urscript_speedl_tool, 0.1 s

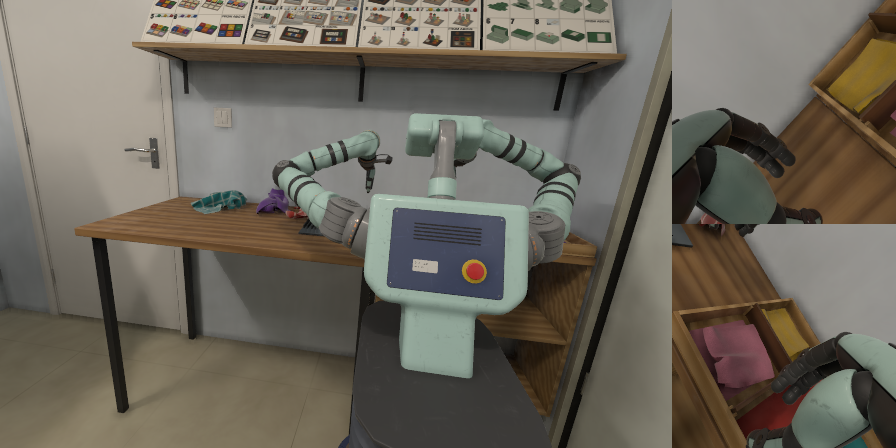R 365 157 1058, 0 100 0, -21 0 98, 33, tips 13 16 105, 18 62 105, 3 62 105. L 135 196 1229, 1 100 8, -15 8 -98, 38, tips 13 -14 104, 18 -65 105, 3 -65 105. Base. Camera 1158, 2 27 96, 100 -6 0

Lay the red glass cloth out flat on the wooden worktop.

speedl(in_tool([0.000, 0.000, 0.000, 0.00, 0.00, 0.00]), a=5) # right
rq_move(151) # right
set_thumb([0.000, 0.000, 0.000]) # right
set_index([0.000, 0.000, 0.000]) # right
set_middle([0.000, 0.000, 0.000]) # right
speedl(in_tool([0.000, 0.000, 0.000, 0.00, 0.00, 0.00]), a=5) # left
rq_move(134) # left
set_thumb([0.000, 0.000, 0.000]) # left
set_index([0.000, 0.000, 0.000]) # left
set_middle([0.000, 0.000, 0.000]) # left
set_base([0.000, 0.289, 0.00])
